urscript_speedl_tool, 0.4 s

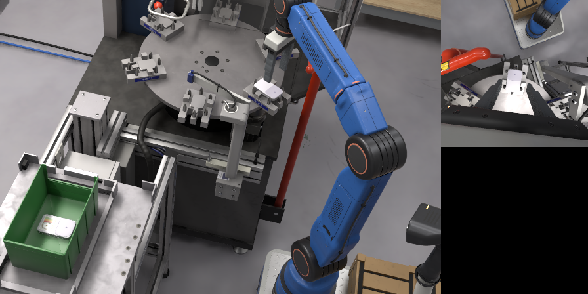R 312 1359 1457, -1 100 0, -66 0 -75, 68. Camera 1487, 8 76 64, 99 -10 0

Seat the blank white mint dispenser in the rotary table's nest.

speedl(in_tool([-0.003, -0.001, -0.088, 0.00, 0.00, 0.00]), a=5)
rq_move(119)
